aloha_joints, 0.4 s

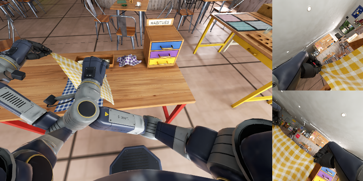R joints -44 43 -32 100 -59 -96 47, 449 125 365, 74 -4 -67, 67 -4 74, 0, tips 17 46 125, 23 53 126, 6 50 127, -13 47 122, -28 49 109. L joints 30 44 18 92 58 -81 -44, 581 383 366, 70 -24 -67, -63 21 -75, 0, tips 17 -49 123, 25 -56 126, 4 -45 123, -12 -43 120, -28 -49 109. Torso joints 590. Base. Head -6 54. Camera 106 -5 661, 58 -6 -81, -10 -100 0
[0.519, 0.763, 0.306, 1.613, 1.015, -1.417, -0.775, 0.00, 0.017, -0.049, 0.123, 0.025, -0.056, 0.126, 0.004, -0.045, 0.123, -0.012, -0.043, 0.120, -0.028, -0.049, 0.109, -0.763, 0.750, -0.559, 1.738, -1.025, -1.667, 0.813, 0.00, 0.017, 0.046, 0.125, 0.023, 0.053, 0.126, 0.006, 0.050, 0.127, -0.013, 0.047, 0.122, -0.028, 0.049, 0.109, 0.590, 0.000, 0.000, 0.000, -0.098, 0.949]

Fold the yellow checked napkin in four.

[0.519, 0.763, 0.305, 1.613, 1.014, -1.416, -0.776, 0.00, 0.018, -0.072, 0.111, 0.019, -0.040, 0.119, 0.005, -0.042, 0.121, -0.012, -0.043, 0.120, -0.028, -0.049, 0.109, -0.762, 0.749, -0.558, 1.743, -1.024, -1.667, 0.809, 0.00, 0.019, 0.075, 0.110, 0.018, 0.031, 0.117, 0.005, 0.039, 0.120, -0.013, 0.047, 0.122, -0.028, 0.049, 0.109, 0.590, 0.000, 0.000, 0.000, -0.097, 0.949]
